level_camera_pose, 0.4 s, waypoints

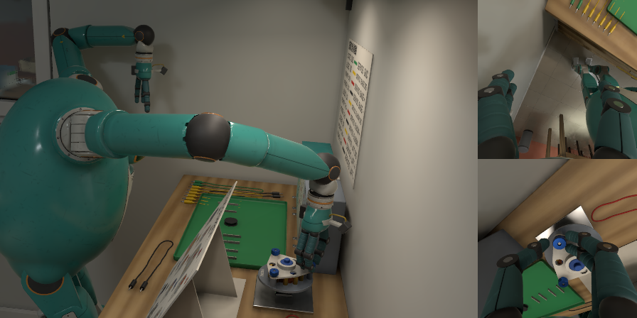R 213 592 1063, 0 100 0, -62 0 -79, 24, tips 0 -21 146, 12 20 146, -12 20 146. L -311 393 1760, 0 100 0, 34 0 -94, 126, tips 0 75 145, 12 -74 147, -12 -74 147. Base. Camera 691, 2 31 95, 100 -7 0
R553648516500600500438500421024t500500500i500500500m500500500 L422598690500600500534500406126t500500500i500500500m500500500 B500500500

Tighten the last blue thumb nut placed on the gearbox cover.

R553648516500600500436500423010t500505500i500493500m500490500
